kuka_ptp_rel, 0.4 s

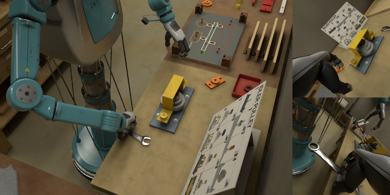R joints 25 56 -64 88 96 -39 -75, 319 -260 860, 0 -1 -100, 17 99 -1, 19, tips 16 23 107, 17 70 108, 7 44 74. L joints 57 42 -90 122 21 -68 70, 387 101 1013, 0 0 -100, -94 35 0, 60, tips 15 -10 124, 24 -84 125, 6 -84 125. Torso joints 488. Base. Camera 728 -898 1899, -30 60 -74, 92 40 -4

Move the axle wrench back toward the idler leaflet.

R: PTP_REL {A1 -0.23, A2 -0.63, A3 0.18, A4 -1.22, A5 0.49, A6 -0.06, A7 -1.13}
L: GRIP(60.3)
